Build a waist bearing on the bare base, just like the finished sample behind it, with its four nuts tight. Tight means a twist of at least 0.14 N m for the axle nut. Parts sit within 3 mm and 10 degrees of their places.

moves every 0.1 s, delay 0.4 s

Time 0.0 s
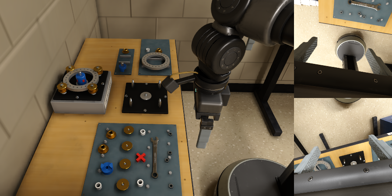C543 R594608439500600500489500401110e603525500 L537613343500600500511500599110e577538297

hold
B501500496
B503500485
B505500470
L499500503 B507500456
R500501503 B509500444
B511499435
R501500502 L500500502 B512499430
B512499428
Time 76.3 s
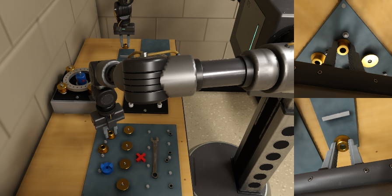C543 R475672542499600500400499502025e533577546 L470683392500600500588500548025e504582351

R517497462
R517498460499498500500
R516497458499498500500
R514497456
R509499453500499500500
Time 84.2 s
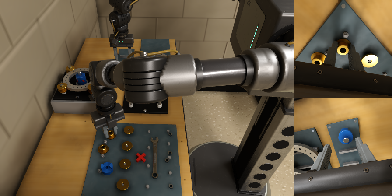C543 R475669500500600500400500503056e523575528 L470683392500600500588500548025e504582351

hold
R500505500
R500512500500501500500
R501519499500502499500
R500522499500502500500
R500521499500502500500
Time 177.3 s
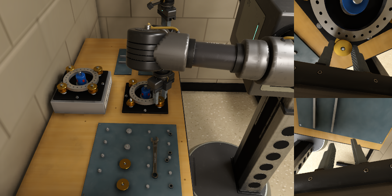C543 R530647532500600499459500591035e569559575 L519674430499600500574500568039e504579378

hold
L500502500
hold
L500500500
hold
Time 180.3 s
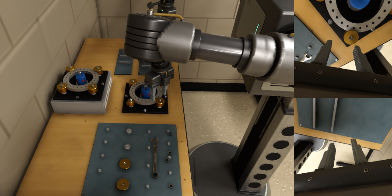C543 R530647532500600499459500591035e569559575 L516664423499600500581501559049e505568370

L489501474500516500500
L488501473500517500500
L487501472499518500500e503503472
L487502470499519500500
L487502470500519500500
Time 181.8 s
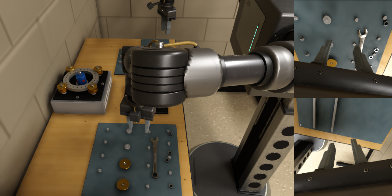C543 R530647532500600499459500591035e569559575 L496666381500600500595500468049e511565331

L489500477500515500500
L491501478500514500500
L491502480499513500500
L492503482499512501500
L493506485500509500500
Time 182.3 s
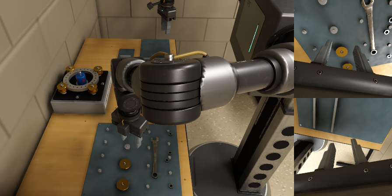C543 R530647532500600499459500591035e569559575 L490666368500600500581501442049e515565321

L495510488500507500500
L496513492500504500500
L498514496e499515497
L499514499
L501514500e499516498
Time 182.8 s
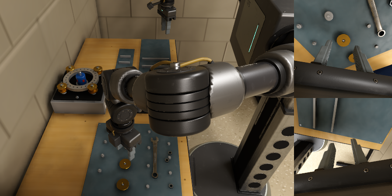C543 R530647532500600499459500591035e569559575 L486669359500600500569500427049e517566317

L500513501
L500512500
L500507500
hold
L500500500
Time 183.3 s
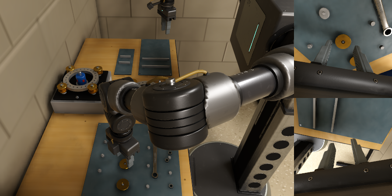C543 R530647532500600500459500591035e569559575 L486676358500600500568500427049e516574316

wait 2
L500504500
L501508500
L501511500
L500510500
L500506500
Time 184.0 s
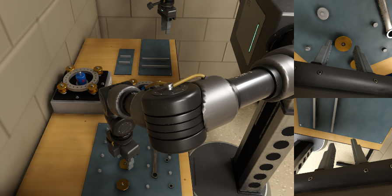C543 R530647532500600500459500591035e569559575 L486678358500600500568500427049e516575317

hold
hold
L500500500500500500460
L500500500500500500460
L500500500500500500460
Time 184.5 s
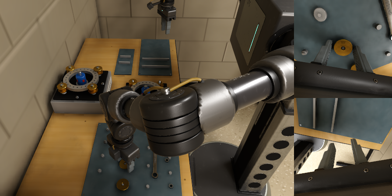C543 R530647532500600499459500591035e569559575 L486682358500600500568500426049e516578317

L500500500500500500460
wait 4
L501492500
L501484500
L500479500
L500478500
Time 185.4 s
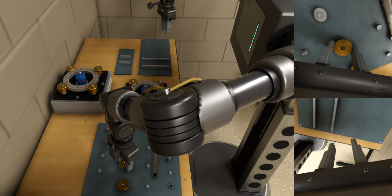C543 R530647532500600500459500591035e569559575 L486682358500600500568500426039e515578317

L500477501
L501477502
L503479509
L505482516
L508489525
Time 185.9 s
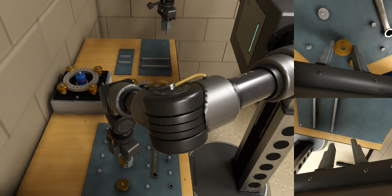C543 R530647532500600500459500591035e569559575 L486674358499600500568500426039e517572316

L510496530e490495519
L511499534
L511498537
L513499540
L513499541
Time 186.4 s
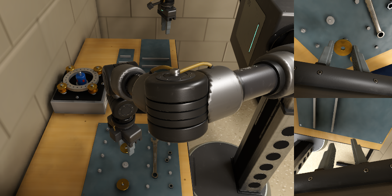C543 R530647532500600500459500591035e569559575 L489665366499600500568500427039e515568320

L514499544e488499536
L515499545
L516499546
L516498547
L516499547
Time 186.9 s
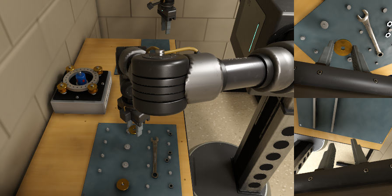C543 R530647532500600500459500591035e569559575 L495665386499600500568500427039e509567336

L515499547e495500546
L515499547
L515498547
L516498545
L515498543
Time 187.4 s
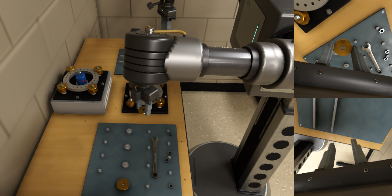C543 R530647532500600500459500591035e569559575 L504664410500600500568500426039e505568358

L514498540
L513499537
L511499534e507499534
L510499533
L510499530
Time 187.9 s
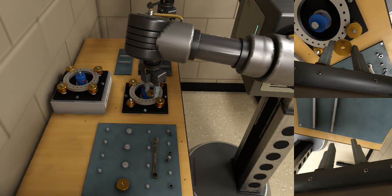C543 R530647532500600500459500591035e569559575 L512663434500600500568500427039e506569381

L510500529
L508500526
L507503523
L505508517
L503514512
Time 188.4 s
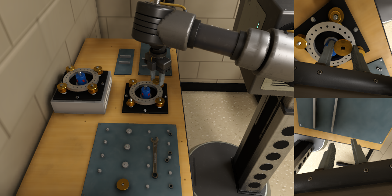C543 R530647532500600499459500591035e569559575 L517663451500600500568500427039e510570397

L501517507
L500517504
L500511502
hold
hold
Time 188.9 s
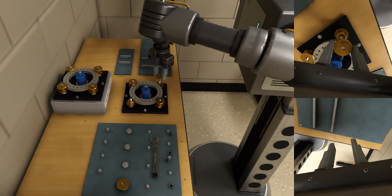C543 R530647532500600499459500591035e569559575 L520667460500600500568500426039e513574406

hold
hold
hold
L500501500
hold
L501501500
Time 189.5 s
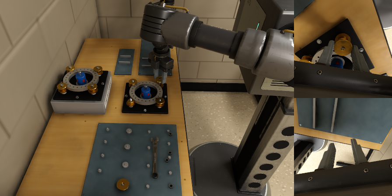C543 R530647532500600499459500591035e569559575 L520671461500600500568500426039e514577406

L501501500
L500502500
hold
L500501500
L500502500
L500503500
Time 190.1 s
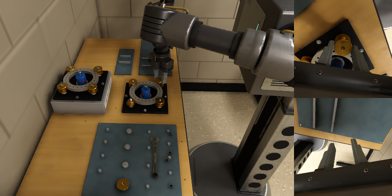C543 R530647532500600499459500591035e569559575 L520672461500600500568500426039e514577407

L500503500
L500502499
L500502499
L500503500
L500503500
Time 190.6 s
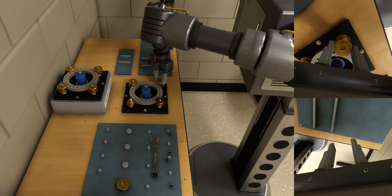C543 R530647532500600499459500591035e569559575 L520673461500600500568500426039e514578407

L500503500
hold
L501502500
L501502500
L500502499
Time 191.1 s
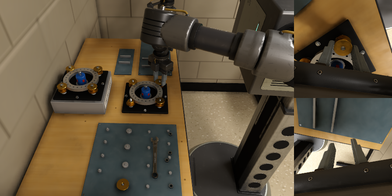C543 R530647532500600499459500591035e569559575 L520675461500600500568500426039e514579407

L500502499
hold
L500500500
hold
hold
hold
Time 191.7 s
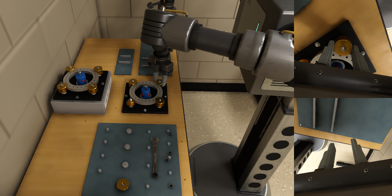C543 R530647532500600499459500591035e569559575 L520675462499600500568500426039e514580407

hold
hold
L500500500500500500514
L500500499500500500510
hold
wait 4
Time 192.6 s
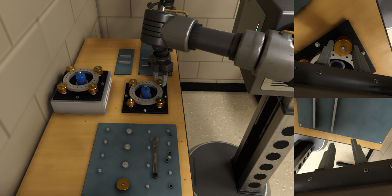C543 R530647532500600499459500591035e569559575 L520675461500600500568500426052e514580407

hold
L500492500
L500484500
L500480499
L500481498
L499482494
L498483490
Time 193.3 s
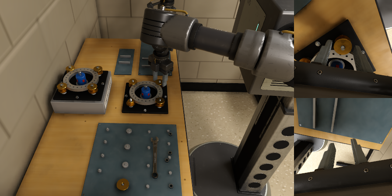C543 R530647532500600499459500591035e569559575 L520672461500600500568500426049e514578407

L496489483
L494495477
L492499473
L492500471
L492501469
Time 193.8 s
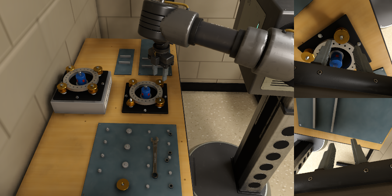C543 R530647532500600499459501591035e569559575 L519664457499600500568500427049e512572402

L491501468
L490501465e493495467
L489501463
L489500460
L489500460
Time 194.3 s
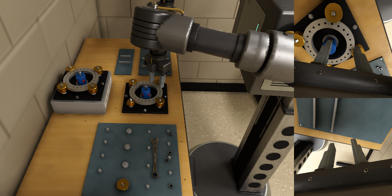C543 R530647532500600499459501591035e569559575 L515664442499600500568500427049e507571387

L489501458
L488501456
L488501455
L487501454e504496456
L487501454
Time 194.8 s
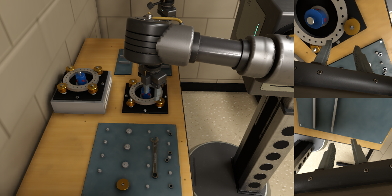C543 R530647532500600499459500591035e569559575 L509664422499600500568500426049e504570367

L487501453
L488501453
L488501454
L488501455e513497462
L487501455
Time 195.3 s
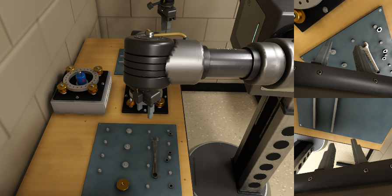C543 R530647532500600499459500591035e569559575 L502665398500600500568500426049e506569344

L488501457
L489502458
L489501460
L490500463
L490500464
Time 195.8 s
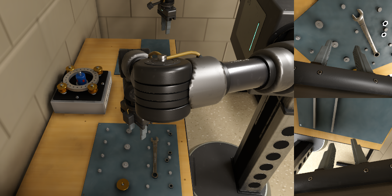C543 R530647532500600499459501591035e569559575 L495665375500600500568500426049e513569324

L491501466e513498481
L492501468
L492500470
L492501473
L492502475
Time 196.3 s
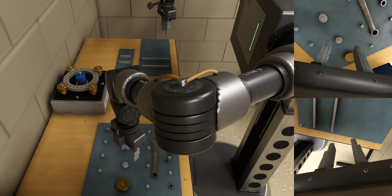C543 R530647532500600499459500591035e569559575 L490666356500600500568500426049e520569311

L494507480
L496512485
L498517491
L498518496
L499519499
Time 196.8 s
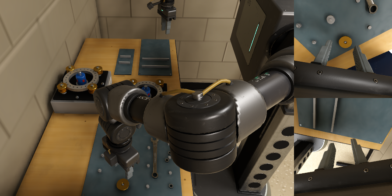C543 R530647532500600500459500591035e569559575 L486667342500600500568500426049e525570305

L500517500
L501511500
hold
hold
hold
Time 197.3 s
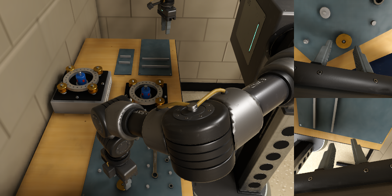C543 R530647532500600499459500591035e569559575 L485676340500600500568500426049e524576305

L500500500
L500501500
L501505500
L501509501e498502502
L501511501
L500510501
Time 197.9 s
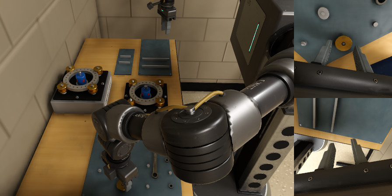C543 R530647532500600500459500591035e569559575 L485678340500600500568500426049e524576305

L501507500
hold
hold
L500500500500500500460
L500500500500500500460
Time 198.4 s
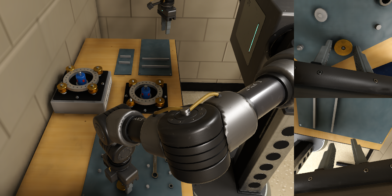C543 R530647532500600500459500591035e569559575 L485682340500600500568500426049e523578306

L500500500500500500460
L500500500500500500490
L500500500500500500490
L500500500500500500490
hold
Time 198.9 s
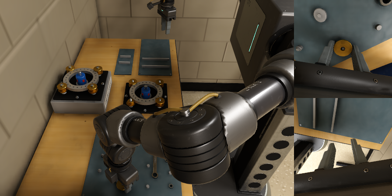C543 R530647532500600500459500591035e569559575 L485682340500600500568500426039e523578306

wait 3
L500492500
L500485500
L500480500
L501479500
L501477500
L500476502
L500477509
L501481517500500500500
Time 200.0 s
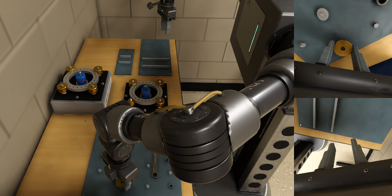C543 R530647532500600500459500591035e569559575 L485676340500600500568500426039e524574305

L501488526e490490514
L500496533
L500500538
L500501541
L500500543
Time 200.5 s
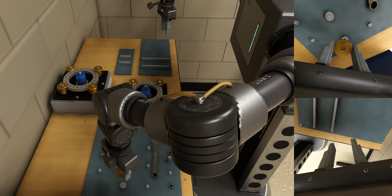C543 R530647532500600500459500591035e569559575 L486665345499600500568500427039e524569307

L501500545
L502500546e482499534
L501499546
L500499547
L501501547
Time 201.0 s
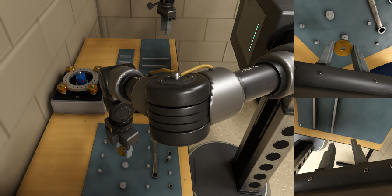C543 R530647532500600500459500591035e569559575 L486665365499600500568500426039e514569321

L501500547
L501500545
L501499544e492500539
L500500542
L500500539
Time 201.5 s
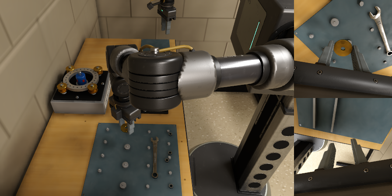C543 R530647532500600500459500591035e568558575 L487665389500600500568500426039e507570341

L502500537
L501500533
L501500531
L501500528
L501500526
